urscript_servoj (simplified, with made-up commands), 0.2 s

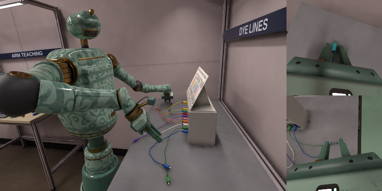R joints 96 65 -115 132 55 -64 89, 447 -235 205, 60 16 -78, 26 -97 0, 30. L joints 29 36 13 45 10 -78 93, 393 722 23, -5 62 -78, 100 7 -1, 30. Torso joints 435. Base. Camera 538 -751 528, -25 93 -28, 97 24 -8
right: servoj([1.6705, 1.1334, -2.0010, 2.3022, 0.9521, -1.1167, 1.5491])
right: rq_move(186)
left: servoj([0.5088, 0.6211, 0.2257, 0.7779, 0.1780, -1.3700, 1.6308])
left: rq_move(186)
set_torso([0.435])
set_base([0.000, 0.000, 0.0000])

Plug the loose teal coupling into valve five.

left: servoj([0.5113, 0.6202, 0.2220, 0.7655, 0.1720, -1.3588, 1.6350])
set_base([0.000, 0.000, -0.0001])
